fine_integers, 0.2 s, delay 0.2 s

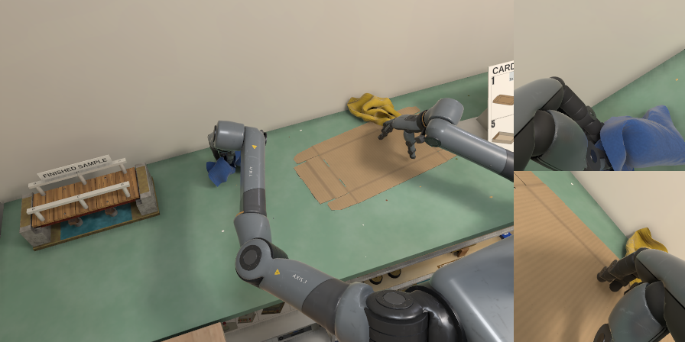R 632 -235 33, 0 0 -100, 97 26 0, 96, tips 17 -13 122, 29 106 123, 6 107 125, -18 107 121. L 775 287 90, 0 0 -100, -100 -4 0, 1, tips 16 -34 125, 24 -52 125, 6 -52 125, -13 -50 122. Camera -50 464 1027, 60 -19 -77, -38 -92 -7
63180,-23526,3315,-19102,-24938,-23,9600,1698,-1265,12196,2906,10598,12349,560,10692,12459,-1798,10685,12106,77452,28705,9002,22611,-21768,-40,144,1632,-3401,12460,2392,-5223,12535,560,-5168,12492,-1279,-4977,12199

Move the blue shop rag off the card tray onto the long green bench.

63185,-23551,3309,-19103,-24938,-20,9600,1683,-1258,12197,2905,10594,12351,560,10686,12460,-1797,10676,12109,77524,33013,4686,23064,-21291,-24,0,2052,-6522,11123,2191,-3321,11647,560,-4312,12029,-1211,-4720,12141
